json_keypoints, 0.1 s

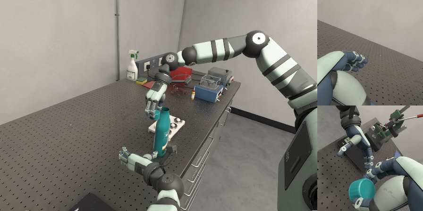R 554 -37 266, 1 0 -100, 1 100 0, 31, tips 13 16 104, 20 59 105, 5 61 105, -8 36 47. L 534 76 173, 47 -82 -33, -87 -50 0, 81, tips 13 17 100, 18 -95 100, 3 -97 101, -11 -98 97. Camera 263 469 620, 42 -77 -48, -85 -52 9
{"right": {"points": [552.9, -37.4, 386.0, 553.3, -62.9, 265.9, 553.8, -11.6, 266.0], "thumb": [13.0, 16.1, 104.4], "index": [19.6, 59.3, 105.1], "middle": [5.0, 60.7, 104.8], "ring": [-8.3, 35.8, 46.6]}, "left": {"points": [477.6, 174.2, 212.5, 490.5, 51.1, 172.4, 577.7, 101.3, 172.7], "thumb": [12.6, 16.9, 99.8], "index": [17.5, -95.0, 100.1], "middle": [3.3, -96.7, 100.5], "ring": [-10.5, -98.4, 97.3]}}

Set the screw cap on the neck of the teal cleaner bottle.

{"right": {"points": [557.1, -78.4, 403.2, 561.8, -96.0, 283.1, 553.3, -60.3, 283.2], "thumb": [15.9, 47.7, 93.3], "index": [17.6, 42.0, 100.0], "middle": [4.8, 45.8, 99.7], "ring": [-8.3, 35.0, 47.1]}, "left": {"points": [483.7, 126.9, 199.8, 482.6, 3.1, 159.7, 574.9, 43.1, 159.9], "thumb": [12.6, 14.9, 99.8], "index": [17.5, -96.0, 100.1], "middle": [3.3, -96.6, 101.5], "ring": [-10.6, -98.0, 97.5]}}
